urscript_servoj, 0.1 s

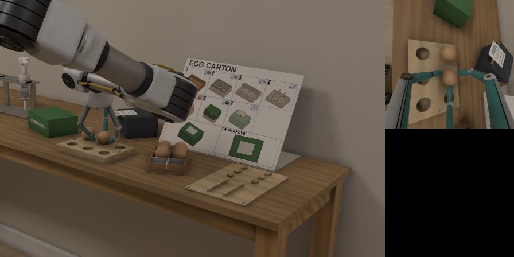R joints 61 25 -83 106 37 -73 117, 625 67 48, 44 25 -86, 78 -59 23, 47, tips 0 -30 200, 26 15 200, -26 15 199. Torso joints 373. Base. Camera -710 -970 553, 85 46 -27, 49 -87 5
servoj([1.0608, 0.4351, -1.4524, 1.8584, 0.6482, -1.2661, 2.0385])
rq_move(187)
set_thumb([0.000, -0.030, 0.200])
set_index([0.026, 0.015, 0.200])
set_middle([-0.026, 0.015, 0.199])
set_torso([0.373])
set_base([0.000, 0.000, 0.0000])

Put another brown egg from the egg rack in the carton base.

rq_move(198)
set_thumb([0.000, -0.025, 0.200])
set_index([0.021, 0.012, 0.200])
set_middle([-0.022, 0.013, 0.199])
